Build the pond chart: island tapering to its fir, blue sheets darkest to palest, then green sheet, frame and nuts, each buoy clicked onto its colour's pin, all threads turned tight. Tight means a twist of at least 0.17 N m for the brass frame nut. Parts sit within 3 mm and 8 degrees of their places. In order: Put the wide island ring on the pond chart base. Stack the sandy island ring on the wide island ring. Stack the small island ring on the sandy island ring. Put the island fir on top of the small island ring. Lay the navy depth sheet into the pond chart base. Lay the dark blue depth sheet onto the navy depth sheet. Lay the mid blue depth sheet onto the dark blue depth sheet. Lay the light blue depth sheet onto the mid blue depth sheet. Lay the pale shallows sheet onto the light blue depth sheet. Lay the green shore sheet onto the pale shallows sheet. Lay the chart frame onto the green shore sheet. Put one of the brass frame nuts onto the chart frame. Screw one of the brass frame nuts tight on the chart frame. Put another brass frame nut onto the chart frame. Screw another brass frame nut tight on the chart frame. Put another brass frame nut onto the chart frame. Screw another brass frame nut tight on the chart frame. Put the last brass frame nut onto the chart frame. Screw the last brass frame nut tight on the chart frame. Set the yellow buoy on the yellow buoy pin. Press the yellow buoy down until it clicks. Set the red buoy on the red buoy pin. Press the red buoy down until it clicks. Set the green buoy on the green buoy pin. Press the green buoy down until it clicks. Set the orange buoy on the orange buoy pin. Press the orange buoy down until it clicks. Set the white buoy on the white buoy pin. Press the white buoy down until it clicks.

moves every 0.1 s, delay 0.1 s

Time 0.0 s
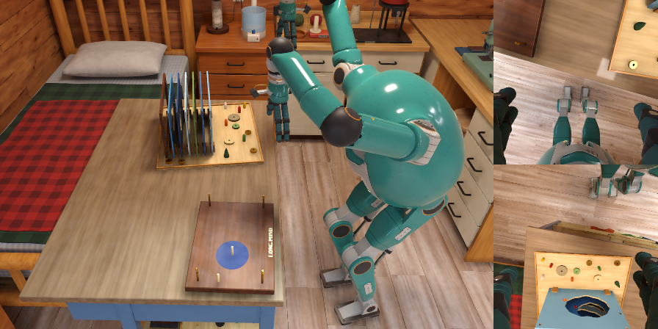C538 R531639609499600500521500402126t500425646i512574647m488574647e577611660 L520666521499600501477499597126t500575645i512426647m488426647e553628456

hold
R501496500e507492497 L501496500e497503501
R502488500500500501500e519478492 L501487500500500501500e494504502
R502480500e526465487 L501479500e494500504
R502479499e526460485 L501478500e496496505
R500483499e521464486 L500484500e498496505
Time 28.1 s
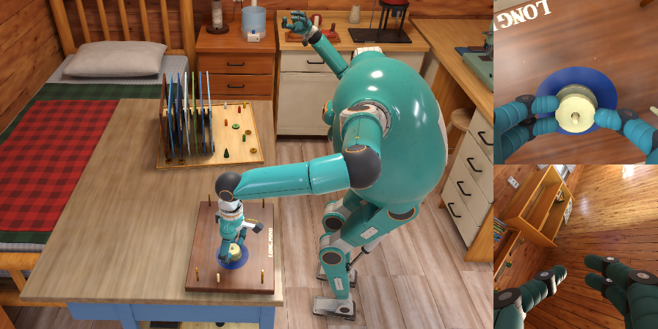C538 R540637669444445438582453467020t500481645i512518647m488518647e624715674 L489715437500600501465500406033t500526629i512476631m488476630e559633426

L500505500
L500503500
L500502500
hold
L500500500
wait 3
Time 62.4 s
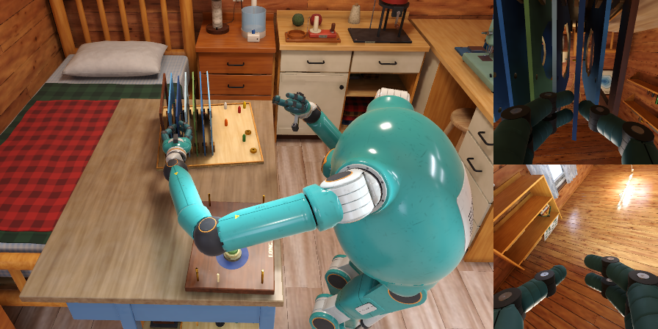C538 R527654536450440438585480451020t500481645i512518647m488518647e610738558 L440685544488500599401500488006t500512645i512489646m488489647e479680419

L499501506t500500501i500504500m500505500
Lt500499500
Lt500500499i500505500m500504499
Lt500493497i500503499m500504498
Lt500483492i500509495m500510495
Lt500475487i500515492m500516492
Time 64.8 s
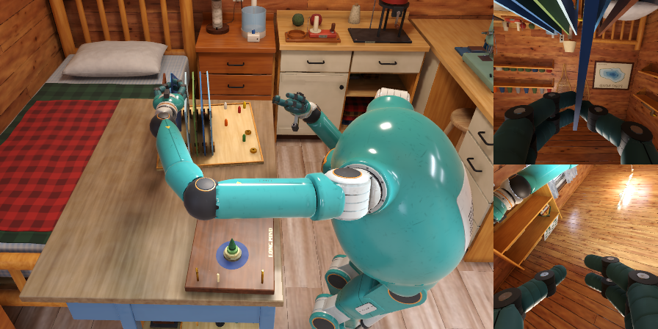C538 R527654536450440438585480451020t500481645i512518647m488518647e610738558 L440644543496500600400500496000t500510645i512494645m488493646e476650418

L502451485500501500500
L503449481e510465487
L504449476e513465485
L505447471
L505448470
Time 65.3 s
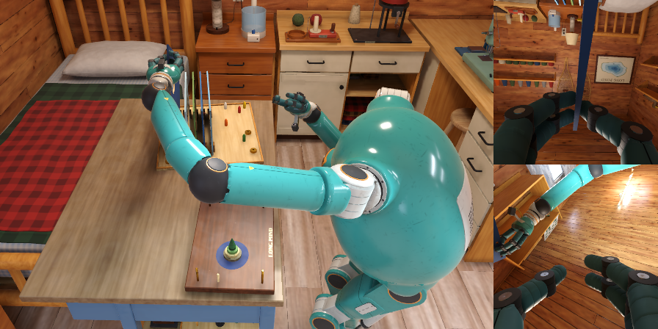C538 R527654536450440438585480451020t500481645i512518647m488518647e611738558 L441616532497500600400500497000t500510645i512494645m488493646e481631412

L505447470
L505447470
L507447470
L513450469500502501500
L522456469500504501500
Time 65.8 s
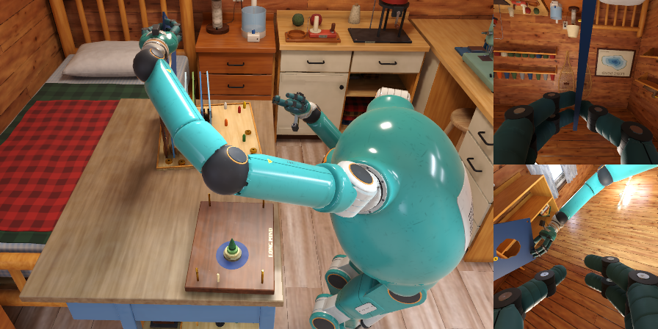C538 R526654536450440438585480451020t500481645i512518647m488518647e611738557 L445588515497500600400500497000t500510645i512494645m488493646e489617403

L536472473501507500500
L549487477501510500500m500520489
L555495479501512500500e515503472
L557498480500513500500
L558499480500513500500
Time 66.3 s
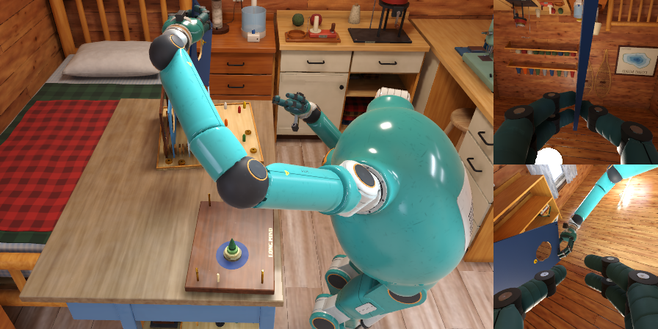C538 R526654536450440438585480451020t500481645i512518647m488518647e611738558 L469577502513500599401500513000t500510645i512494645m488493646e497614392

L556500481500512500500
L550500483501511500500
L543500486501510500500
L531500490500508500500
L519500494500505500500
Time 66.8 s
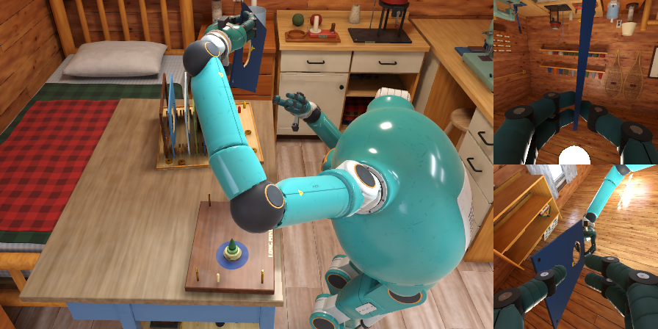C538 R527654536450440438585480451020t500481645i512518647m488518647e611738558 L497577492533500595405500533000t500510645i512494645m488493646e503618381

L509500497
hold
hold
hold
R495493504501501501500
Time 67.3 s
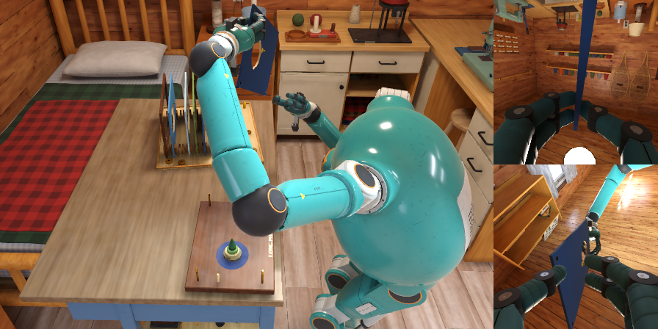C538 R527654536450440438585480451020t500481645i512518647m488518647e611738558 L501577491535500594406500535000t500510645i512494645m488493646e504619379

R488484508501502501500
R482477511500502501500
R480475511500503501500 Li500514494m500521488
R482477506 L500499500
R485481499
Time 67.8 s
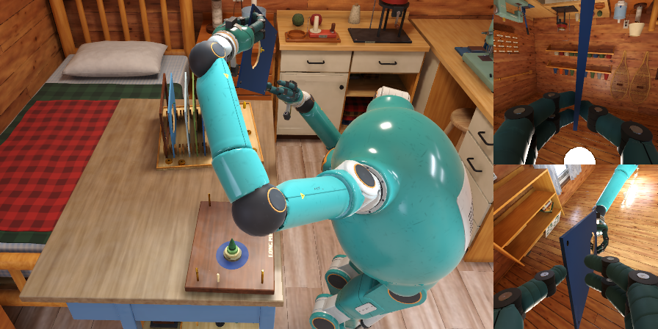C538 R519644541449440439583483447020t500481645i512518647m488518647e601734566 L500577491535500594406500535000t500510645i512494645m488493646e504619379

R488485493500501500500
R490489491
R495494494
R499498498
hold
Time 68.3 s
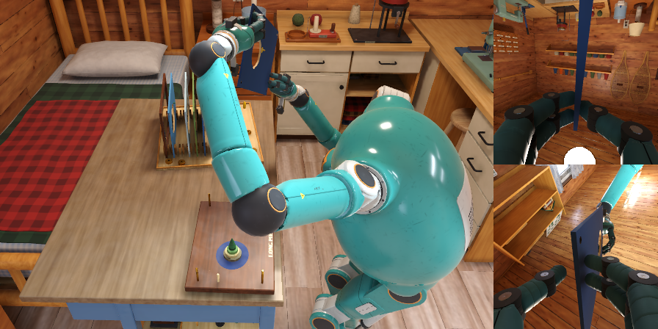C538 R514638538448440439583483447020t500481645i512518647m488518647e592730572 L500577491535500594406500535000t500510645i512494645m488494646e504619379

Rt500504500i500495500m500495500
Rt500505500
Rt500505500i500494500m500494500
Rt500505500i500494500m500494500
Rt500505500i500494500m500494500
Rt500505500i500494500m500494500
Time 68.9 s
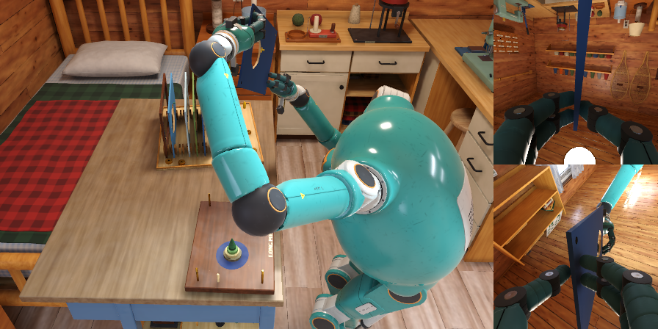C538 R514638538448440439583483447008t500487645i512512647m488512647e593730572 L500577491535500594406500535000t500510645i512494645m488493646e504619379

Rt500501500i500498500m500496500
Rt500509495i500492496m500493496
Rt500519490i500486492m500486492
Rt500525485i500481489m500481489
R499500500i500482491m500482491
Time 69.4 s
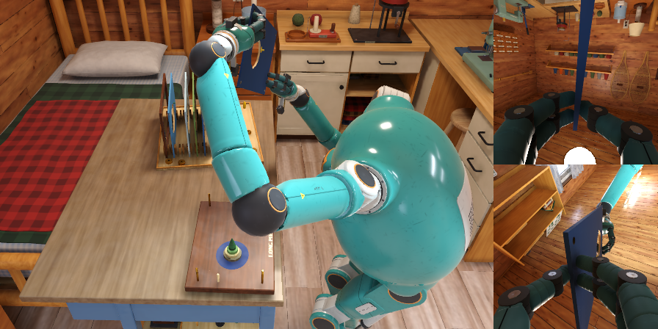C538 R514638538448440439583483447001t500489645i512507646m488507646e592730572 L500577491535500594406499535000t500510645i512494645m488493646e504619379

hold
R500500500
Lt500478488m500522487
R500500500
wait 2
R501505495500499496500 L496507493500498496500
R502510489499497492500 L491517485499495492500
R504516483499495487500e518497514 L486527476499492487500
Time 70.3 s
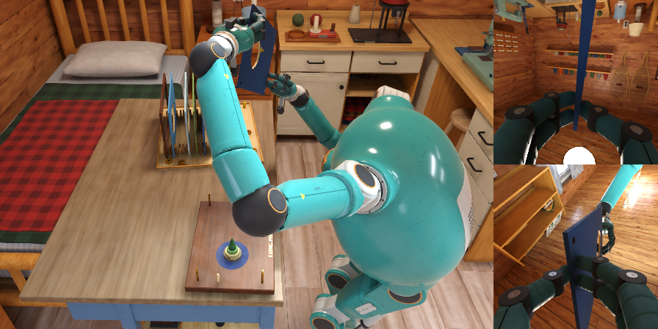C538 R514639537448441439583481447000t500490645i512507646m488507646e593730573 L500578490534500594406501534000t500510645i512494645m488494646e504620378

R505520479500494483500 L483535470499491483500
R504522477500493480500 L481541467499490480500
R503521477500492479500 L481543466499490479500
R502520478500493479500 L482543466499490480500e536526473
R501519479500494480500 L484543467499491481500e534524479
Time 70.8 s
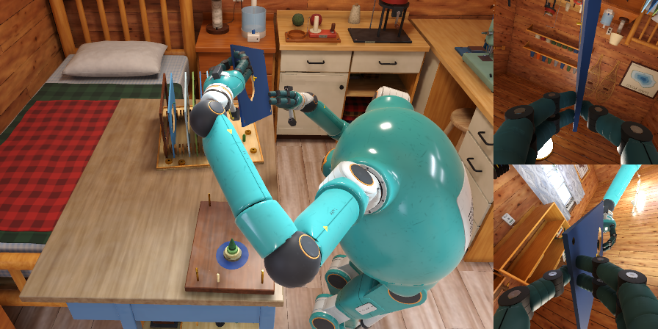C538 R516650526440458432579455458000t500490645i512507646m488507646e603723587 L490598474516493598407532518000t500510645i512494645m488494646e519633361

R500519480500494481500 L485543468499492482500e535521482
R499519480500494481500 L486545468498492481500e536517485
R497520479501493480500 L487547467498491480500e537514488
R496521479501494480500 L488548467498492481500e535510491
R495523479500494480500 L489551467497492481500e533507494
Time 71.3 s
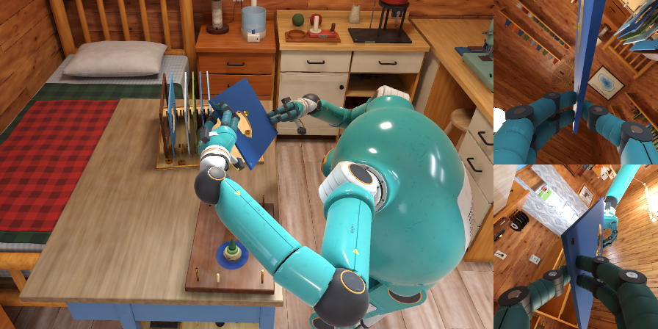C538 R516661514438481424563429467000t500490645i512507646m488507646e601712597 L481622456497492600423564503000t500510645i512494645m488494646e539644352

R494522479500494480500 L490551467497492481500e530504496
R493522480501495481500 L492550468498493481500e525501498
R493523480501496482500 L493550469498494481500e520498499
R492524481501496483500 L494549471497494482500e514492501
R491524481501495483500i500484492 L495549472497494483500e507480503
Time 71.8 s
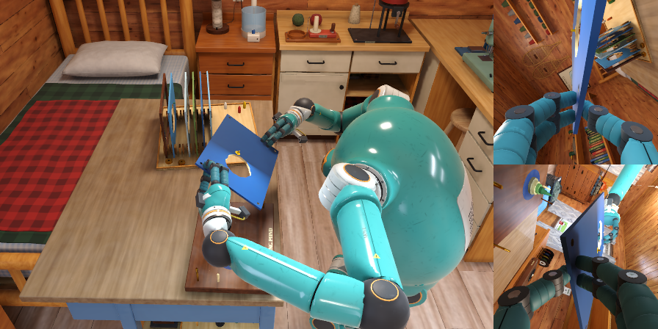C538 R513674502444502417537411472000t500490645i512507645m488507646e590714593 L476650438482499598451587492000t500510645i512494645m488494645e554646350

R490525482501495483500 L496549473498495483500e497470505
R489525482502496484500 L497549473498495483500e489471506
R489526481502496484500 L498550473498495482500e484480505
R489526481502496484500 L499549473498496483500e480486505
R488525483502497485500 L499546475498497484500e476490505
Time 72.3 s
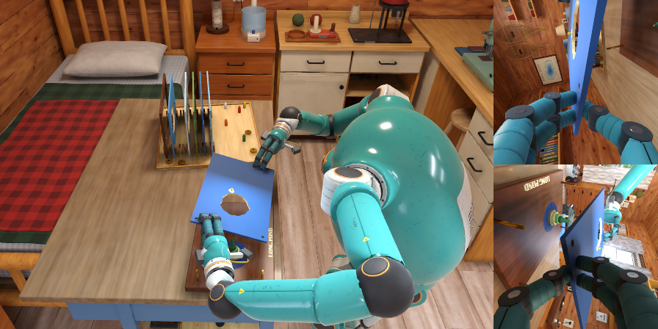C538 R507688492456520413510404473000t500490645i512507645m488507646e579714588 L474677423473510596482597485000t500511645i512495645m488495645e552634352

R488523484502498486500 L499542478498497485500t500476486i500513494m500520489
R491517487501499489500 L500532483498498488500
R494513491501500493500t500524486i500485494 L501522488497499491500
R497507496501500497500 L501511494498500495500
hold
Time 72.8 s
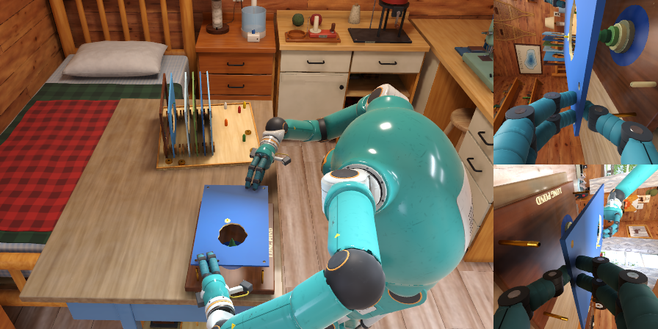C538 R502699484465530411490405472000t500490645i512507645m488507646e571714582 L473697412472520594506598482000t500511645i512494645m488495645e541632354

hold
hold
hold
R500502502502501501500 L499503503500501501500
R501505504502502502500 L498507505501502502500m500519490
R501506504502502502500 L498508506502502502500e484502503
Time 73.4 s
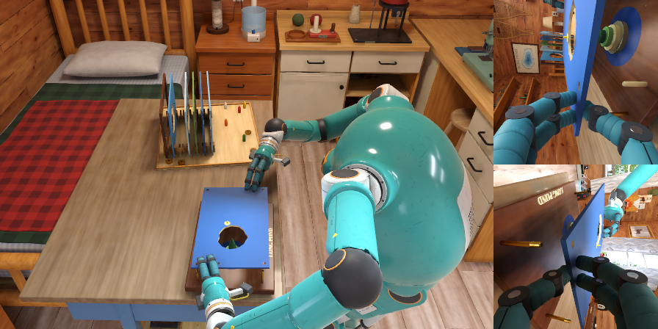C538 R502700484465531411490405471000t500490645i512507645m488507646e570714582 L473699412473520594507598481000t500511645i512494645m488495645e540632354

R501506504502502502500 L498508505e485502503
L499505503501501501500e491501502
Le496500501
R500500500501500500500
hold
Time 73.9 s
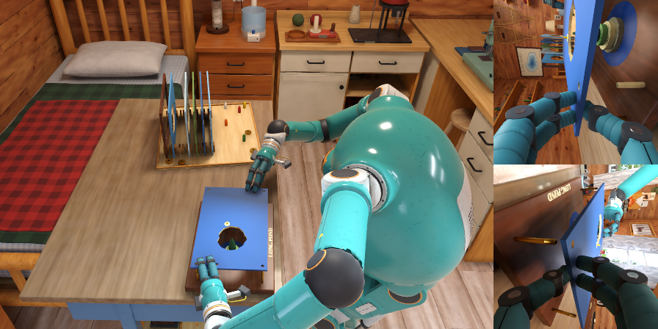C538 R503703485463532413491405469000t500490645i512507645m488507646e573715583 L472702414474517595504599483000t500511645i512494645m488495645e534634355

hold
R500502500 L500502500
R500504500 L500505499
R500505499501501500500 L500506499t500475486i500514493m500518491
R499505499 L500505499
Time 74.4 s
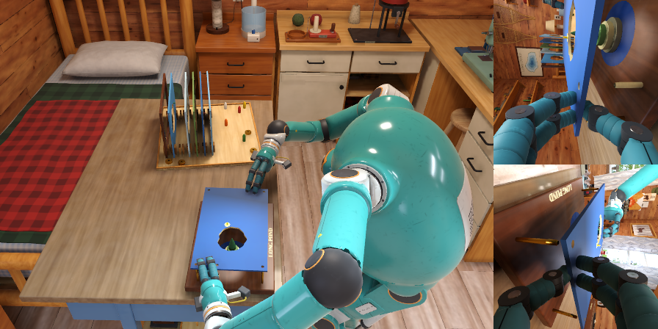C538 R503703485463532413491405469000t500490645i512507645m488507646e573715583 L472703414474517595504599483000t500511645i512494645m488495645e533634355

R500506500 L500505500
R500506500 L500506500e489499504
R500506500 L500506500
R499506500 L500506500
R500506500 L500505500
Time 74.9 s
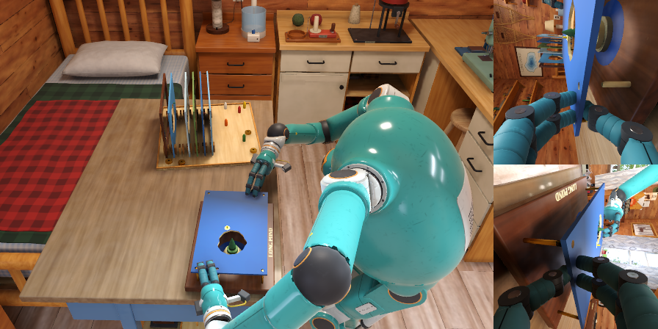C538 R503706485463532413491405469000t500490645i512507645m488507646e574716583 L472706414474517595504599483000t500511645i512494645m488495645e529634357

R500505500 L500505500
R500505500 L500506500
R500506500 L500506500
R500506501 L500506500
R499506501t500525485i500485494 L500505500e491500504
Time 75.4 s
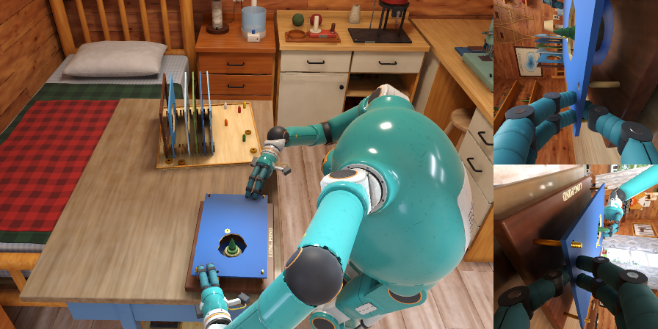C538 R503710485463532413491405469000t500490645i512507645m488507646e576717582 L472709414474517595504599483000t500511645i512494645m488495645e526635358

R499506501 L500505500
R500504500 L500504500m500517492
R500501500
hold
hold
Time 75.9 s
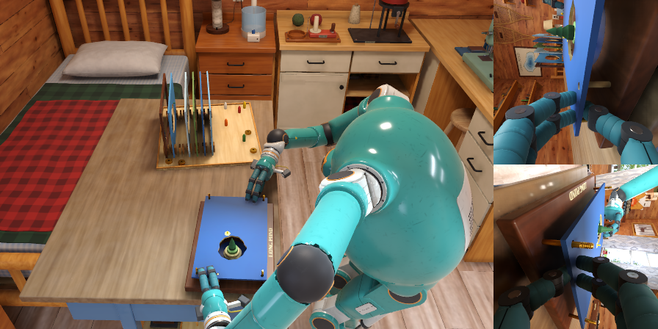C538 R503712485463532413491405469000t500490645i512507645m488507646e577718582 L472711414474517595504599483000t500511645i512494645m488495645e523636359

hold
L500499500t500478488i500512494m500515493
L500498500500500500500t500491496i500505498m500506498
Lt500501500i500499500m500499500
L500499500t500502500i500498500m500498500
Ri500486495 L500499495t500502499i500496500m500497500
L500499489t500502499i500496500m500496500
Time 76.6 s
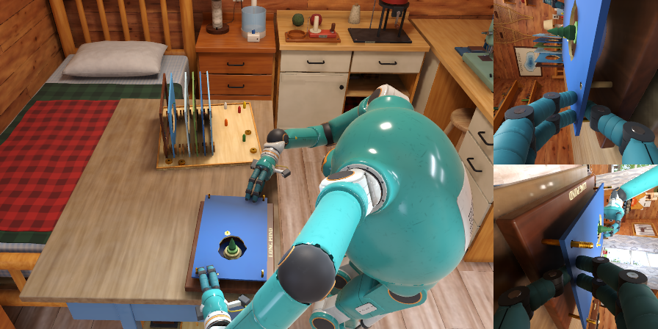C538 R503712485463532413491405468000t500490645i512507645m488507646e577718582 L472711414474517595504599483003t500514646i512493646m488494645e523635359

L500500486
Rt500519489i500490496m500487493 L499500487i500498500
R500499500t500507497i500496499m500495498 L499496489e497497502
R500497500t500499500i500501500m500501500 L499489490i500498500m500498500e504494500
Rt500498500i500502500m500502500 L499478492t500499500i500498501m500497501
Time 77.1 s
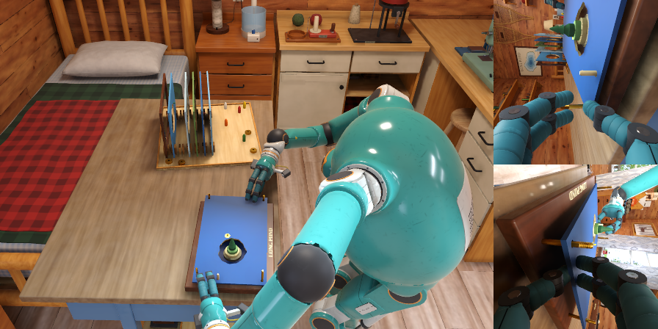C538 R503712485463533413491406468001t500490645i512507646m488507646e577718582 L472710408474517595504599483010t500516646i512489646m488490645e523635359

R500499501t500497500i500503500m500503500 L498466498500500501500i500497501m500497501
R501500506i500503500m500503500 L496464517499502503500m500497501
R501500511 L493466537497503505500
R501500514t500500499 L491468549496503506500
R501499513 L490469552497503507500
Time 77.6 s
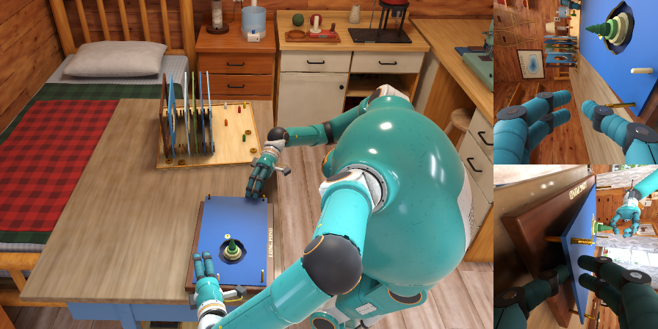C538 R503711487462533413491406468009t500485646i512511646m488511646e578718584 L470694413476518595499598481012t500516645i512487646m488487646e533627358

R501495511t500501499i500502500m500502500 L490470551497504507500
R500489511m500503500 L491470551496504506500
R501477513500500501500t500500501i500502500 L491470552496503506500e494503500
R504466516499500503500t500496501i500506501m500506501 L491471553497503507500
R509462526498501510500 L491472553497503509500
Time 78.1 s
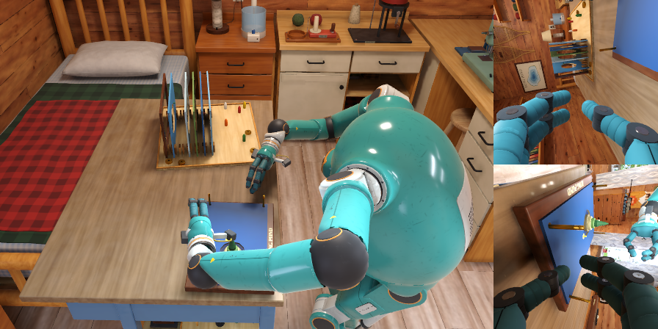C538 R503706494462532413492406468011t500485645i512513646m488513646e579714588 L465677442480523595486596474012t500515645i512486646m488486646e534626358

R515464536497503516500m500504500 L492477554497504509500
R519464543495503519500t500498500 L493479557497504511500
R520464545495503521500 L493483558497504514500
R520464545495504523500 L494488558497504516500
R519465543495504523500 L495494558497505518500
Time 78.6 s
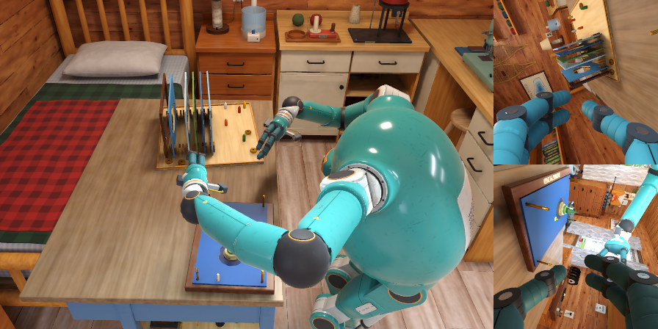C538 R511685514451515414518405473020t500481645i512518647m488518646e596711598 L461665472482525595465589471012t500515645i512486646m488486646e518631363

R518466541495505524500e533520485 L496500559498506521500
R518468536496506525500e525526476 L497506559499506523500
R516473529497507526500e518527472 L500513555499506524500
R514477522498508526500e510526469 L502517551499506525500
R511482514498508525500 L502523546499505526500
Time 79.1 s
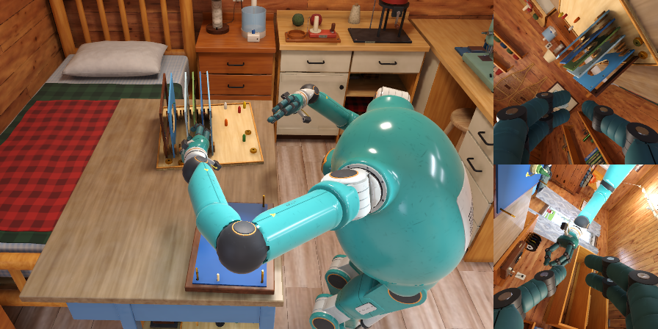C538 R521666534442485420555421475020t500481645i512518647m488518646e613720590 L459665504484521596431567474012t500515645i512486646m488486646e494642379

R509485508499509525500 L502524544499505526500
R507489502500510524500 L502525543499506525500
R507492498501511524500 L503525544500506525500
R506494496501512524500 L502524542500505523500
R505493495501511524500 L502522539500505521500
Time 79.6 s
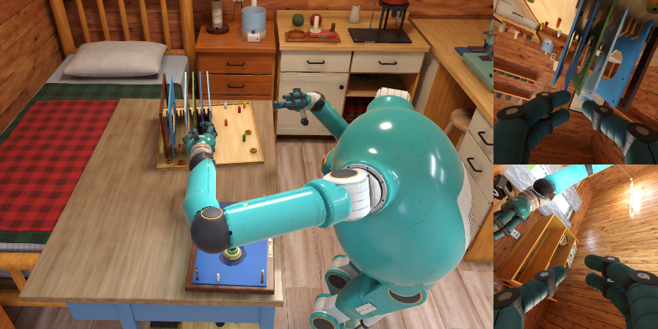C538 R526658539442458430580453462020t500481645i512518647m488518646e614733570 L460678529486515598405526482012t500515645i512486646m488486646e480654400

R504494496501510521500 L502517530499504517500
R503496497501508516500 L501511519499502511500
R503497498500504509500 L500505509500501505500
R501499499500501503500
L500500500
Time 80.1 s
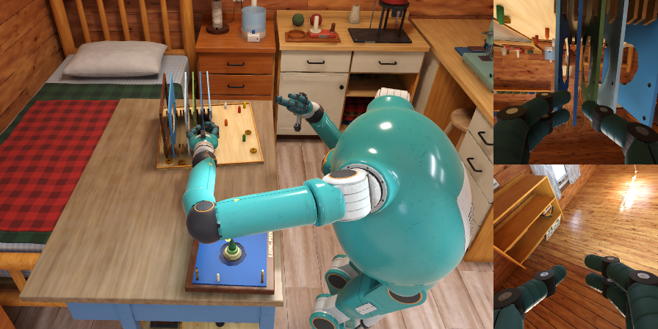C538 R528655537448441438583481448020t500481645i512518647m488518646e610739552 L461686543488512599401500488012t500515645i512486646m488486646e477663413

R500500500
L500500501501500500500
L500500506506500501500
L499501511510500501500
L497502513509500500500
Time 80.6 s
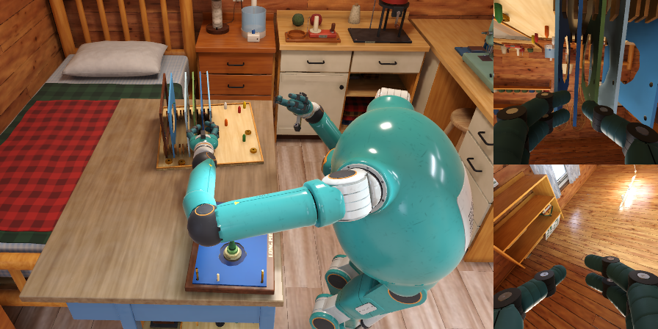C538 R528655537448441438583481448020t500481645i512518647m488518646e610739552 L461685545489509599401500489012t500515645i512486646m488486646e477668414

L497500513505500500500
L499499513
L500500512
L499500507
hold
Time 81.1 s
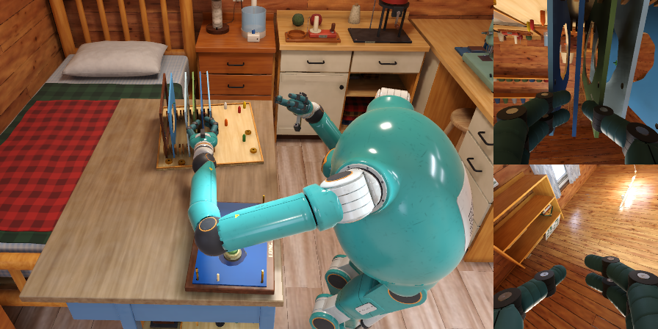C538 R528655537448441438583481448020t500481645i512518647m488518646e610739552 L460686552489500599401500489012t500515645i512486646m488486646e479681420

hold
Lt500496500i500503500m500503500
L500500501t500495500i500504500m500504500
Lt500495500i500504500
Lt500495500i500505500m500504500
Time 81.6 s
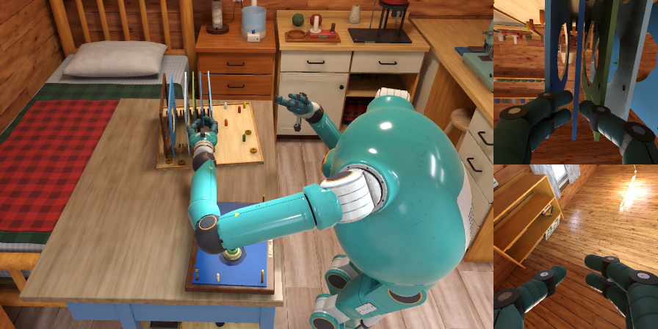C538 R528655537448441438583481448020t500481645i512518647m488518646e610739552 L460686552489500599401500489006t500512646i512489646m488489646e479681421

Lt500495500i500505500m500504500
Lt500500499i500499500m500504500
Lt500491496i500507497m500506498
Lt500482490i500514493m500512494
Lt500475485i500519490m500517490
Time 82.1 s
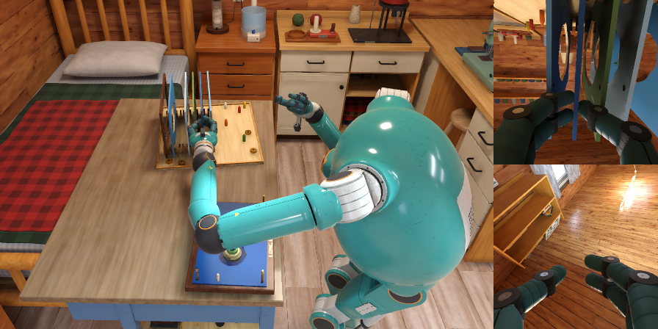C538 R528655537448441438583481448020t500481645i512518647m488518646e610739552 L460686552489500599401500489001t500509645i512491646m488491647e479681421

Lt500476486m500517491
L500500499m500517491
L500499494
L501498488
L502498486
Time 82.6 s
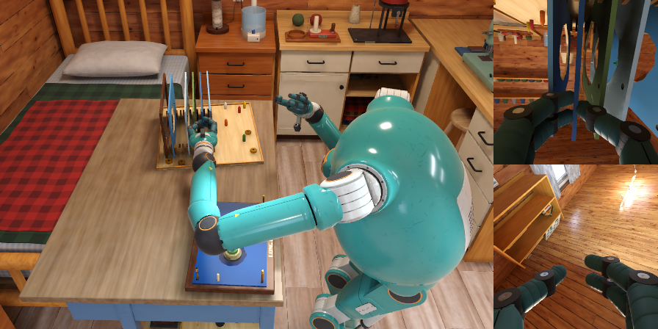C538 R528655537448441438583481448020t500481645i512518647m488518646e610739552 L460685551489500599401500489000t500508645i512492646m488492646e479681420

L502499487t500482491i500514494m500513494
L501500492t500494497i500505498m500505498
L500501496t500501500i500499500m500499500
Lt500502500i500498500m500498500
Lt500503500i500497500m500497500
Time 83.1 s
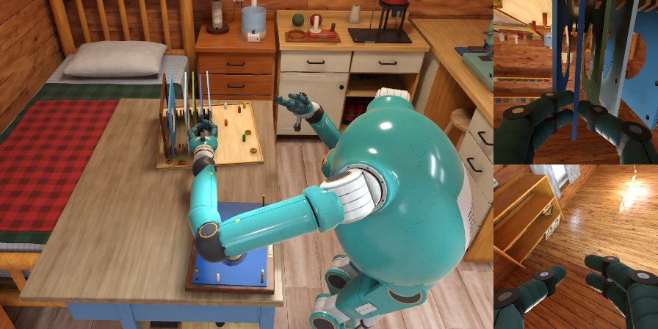C538 R528655537448441438583481448020t500481645i512518647m488518646e610739552 L460686546489500599401500489003t500510645i512491646m488491646e480681414

L500500504i500497500m500497500
L500501506t500501500i500504500m500503500
L499501505i500504500
Li500505500
Li500505500m500504500
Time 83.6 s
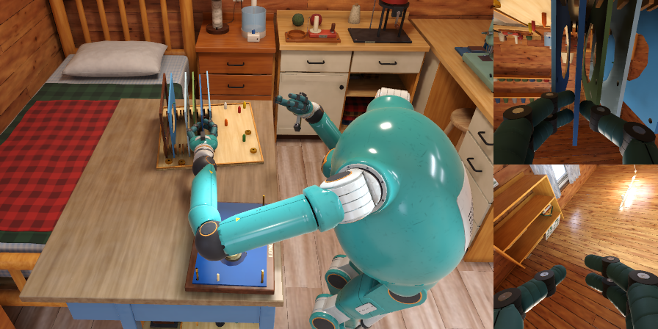C538 R528655537448441438583481448020t500481645i512518647m488518646e610739552 L460686548489500599401500489004t500512645i512491647m488491646e480681416

Li500499500m500504500
Lt500495498i500503498m500502499
Lt500485494i500510495m500508496
Lt500477488i500517492m500515492
Lt500477487i500519491m500517491
Lm500518490
L500500501m500518491
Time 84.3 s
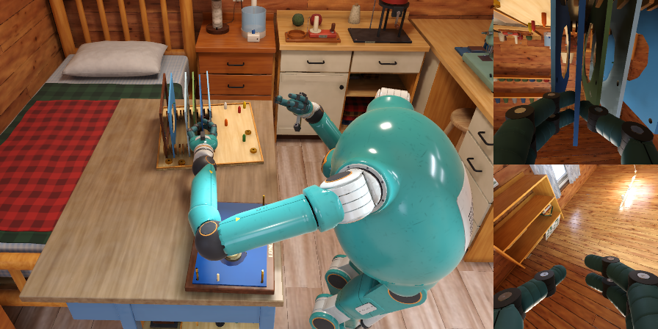C538 R528655537448441438583481448020t500481645i512518647m488518646e610739552 L460686548489500599401500489000t500510644i512494646m488494646e480681416

hold
L500500500
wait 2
L501491494500501501500
L501481488500503501500
L500471487500504500500
L501466490500504500500
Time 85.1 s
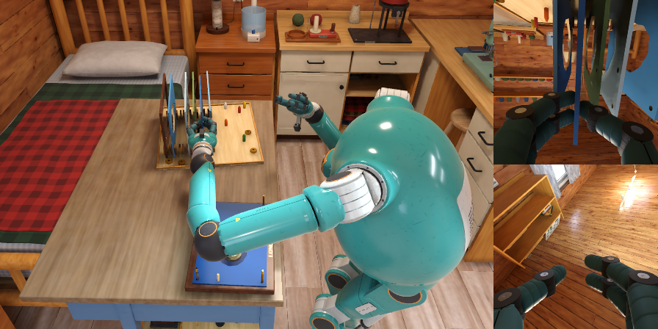C538 R528655537448441438584481448020t500481645i512518647m488518646e610739552 L461680545492501600400500492000t500510644i512494646m488494646e479679414

L500458493
L500455496501501500500
L500451497501501500500
L501453497500502500500
L501452497m500519489
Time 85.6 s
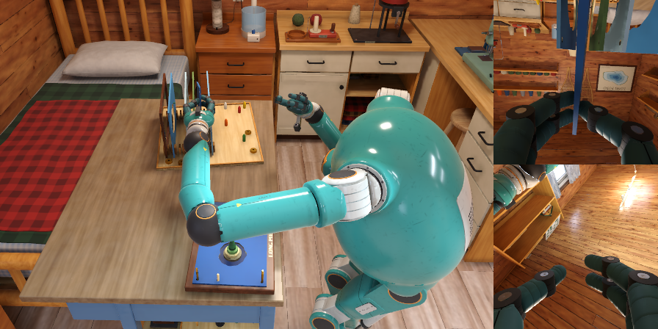C538 R528655537448441438584481448020t500481645i512518647m488518646e610739552 L461657542495500600400500495000t500509644i512494646m488493647e477661410

L500453495501501500500e502471497
L501451489501501500500e504475493
L502450482e507473486
Re497501496 L504450475e510473480
L505450470e513476476
